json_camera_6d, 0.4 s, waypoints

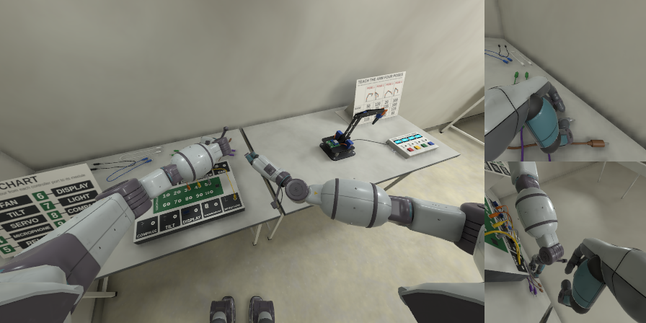R 52 -2 761, -27 -23 93, -66 -66 -36, 5, tips 24 40 133, 27 77 136, 9 54 93. L -186 -117 1036, 12 -3 99, 98 14 -12, 9, tips 24 -38 133, 26 -79 135, 9 -54 93. Base. Head 0 51. Camera 740, 0 -63 -78
{"right": {"position": [0.052, -0.002, 0.761], "rotation": [-0.701, 0.713, -0.028, -0.658, -0.661, -0.359], "gripper": 0.005, "thumb": [0.024, 0.040, 0.133], "index": [0.027, 0.077, 0.136], "middle": [0.009, 0.054, 0.093]}, "left": {"position": [-0.186, -0.117, 1.036], "rotation": [0.137, -0.989, -0.051, 0.983, 0.142, -0.116], "gripper": 0.009, "thumb": [0.024, -0.038, 0.133], "index": [0.026, -0.079, 0.135], "middle": [0.009, -0.054, 0.093]}, "base": [0.000, 0.000, 0.000], "head": [0.000, 0.888]}

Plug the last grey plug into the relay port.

{"right": {"position": [0.052, -0.002, 0.761], "rotation": [-0.701, 0.713, -0.027, -0.659, -0.661, -0.360], "gripper": 0.005, "thumb": [0.024, 0.040, 0.133], "index": [0.027, 0.077, 0.136], "middle": [0.009, 0.054, 0.092]}, "left": {"position": [-0.186, -0.110, 1.047], "rotation": [0.136, -0.989, -0.054, 0.983, 0.142, -0.115], "gripper": 0.009, "thumb": [0.024, -0.037, 0.133], "index": [0.026, -0.079, 0.135], "middle": [0.009, -0.054, 0.093]}, "base": [0.000, 0.000, 0.000], "head": [-0.001, 0.885]}
